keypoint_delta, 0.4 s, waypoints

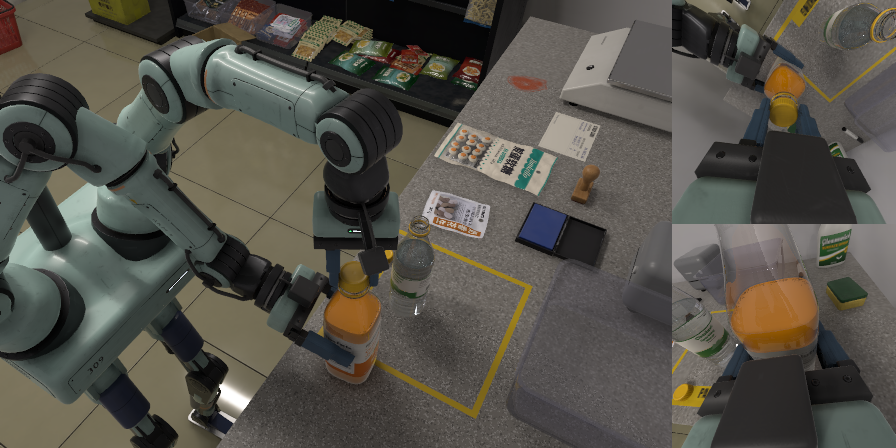R 28 700 408, 88 31 -37, -39 1 -92, 76. L 23 550 409, 0 100 -1, 100 0 -2, 39. Camera 793, 0 75 67, 100 0 0

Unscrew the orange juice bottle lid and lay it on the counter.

R500500501497502493503499506 L502490504490500500510500500
